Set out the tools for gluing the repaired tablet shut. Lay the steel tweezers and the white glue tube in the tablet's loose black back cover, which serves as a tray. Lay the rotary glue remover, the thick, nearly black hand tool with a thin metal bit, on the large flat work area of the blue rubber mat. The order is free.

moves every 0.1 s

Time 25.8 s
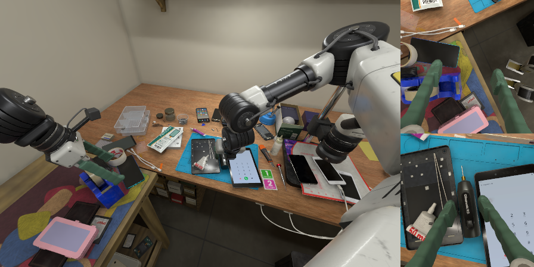C542 R528634367498589546600501503041e587526349 L435601326530593523561500421089e370527250

R503468502498500499540e509478495
R507464505496500500540e516466490
R510461508494500500532
R515462508492500499500e525470485
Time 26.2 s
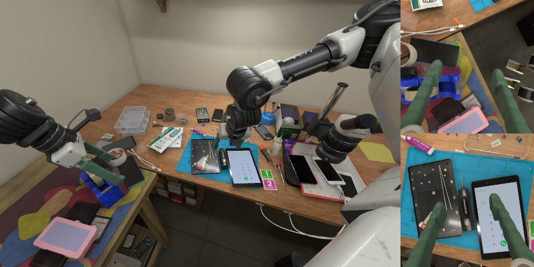C542 R531618369498591540600500503087e595513345 L435601325530593522561499421089e370527250

R515462511491500499500e523470484
R513470510492500500500e518479487
R509477508494500500500e513489492
R505487505
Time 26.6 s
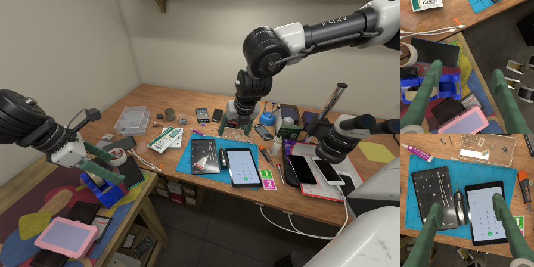C542 R536605373498595530600501504090e603505340 L435601326530593523561500421089e370527250

hold
hold
hold
hold
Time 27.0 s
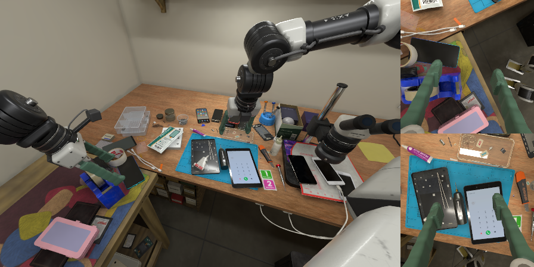C542 R536604374499596529600500504090e604504340 L435602326530593523561500421089e370527250

hold
hold
hold
hold
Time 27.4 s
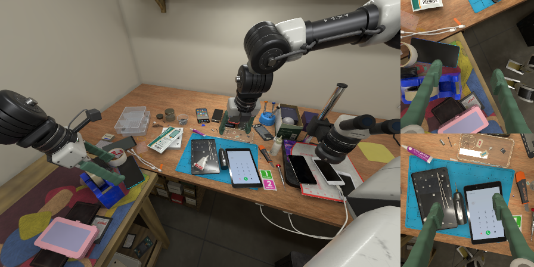C542 R536604374499596529600500504090e604504340 L435602326530593523561500421089e370527250

hold
hold
hold
hold
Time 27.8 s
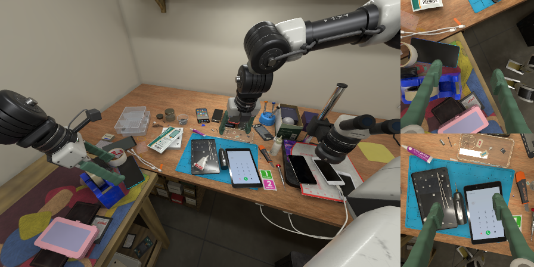C542 R536604374499596529600500504090e604504340 L435602326530593523561500421089e370527250

done
